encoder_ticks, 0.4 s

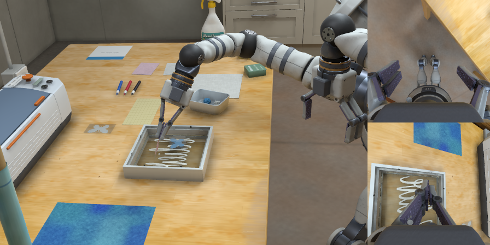R joints 165 70 58 92 -84 -64 -30, 553 -405 111, 58 7 -81, 65 -65 40, 0. L joints 158 11 101 86 126 108 -96, 343 -1 218, 0 0 -100, 0 -100 0, 120. Torso joints 291. Camera 1111 598 773, -47 -74 -48, -82 57 -8
3929,2840,2709,3098,1097,1314,1708,0,3841,2170,3198,3023,3477,3272,958,120,291

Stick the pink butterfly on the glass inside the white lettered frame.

3934,2843,2699,3106,1088,1321,1715,0,3845,2169,3200,3017,3478,3276,957,120,288
